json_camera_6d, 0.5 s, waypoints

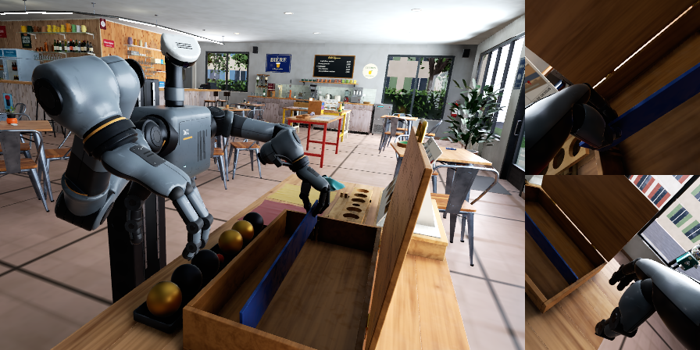R -134 86 463, -5 96 26, 99 8 -9, 69, tips 16 4 124, 27 89 125, 6 90 124, -16 90 121. L 153 110 1006, -6 96 26, -92 -15 36, 0, tips 16 -36 123, 24 -53 124, 6 -53 124, -13 -53 122. Base. Camera 495, 6 -96 -26
{"right": {"position": [-0.134, 0.086, 0.463], "rotation": [0.111, -0.254, 0.961, 0.992, 0.080, -0.094], "gripper": 0.069, "thumb": [0.016, 0.004, 0.124], "index": [0.027, 0.089, 0.125], "middle": [0.006, 0.090, 0.124], "ring": [-0.016, 0.090, 0.121]}, "left": {"position": [0.153, 0.110, 1.006], "rotation": [-0.383, 0.220, -0.897, -0.922, -0.153, 0.356], "gripper": 0.000, "thumb": [0.016, -0.036, 0.123], "index": [0.024, -0.053, 0.124], "middle": [0.006, -0.053, 0.124], "ring": [-0.013, -0.053, 0.122]}, "base": [0.000, 0.000, 0.000]}

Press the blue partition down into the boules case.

{"right": {"position": [-0.134, 0.086, 0.463], "rotation": [0.111, -0.254, 0.961, 0.992, 0.080, -0.094], "gripper": 0.069, "thumb": [0.016, 0.005, 0.124], "index": [0.027, 0.089, 0.125], "middle": [0.006, 0.090, 0.124], "ring": [-0.016, 0.090, 0.121]}, "left": {"position": [0.153, 0.119, 1.009], "rotation": [-0.383, 0.220, -0.897, -0.922, -0.152, 0.356], "gripper": 0.000, "thumb": [0.022, -0.070, 0.106], "index": [0.022, -0.034, 0.114], "middle": [0.006, -0.044, 0.119], "ring": [-0.012, -0.045, 0.118]}, "base": [0.000, 0.000, 0.000]}
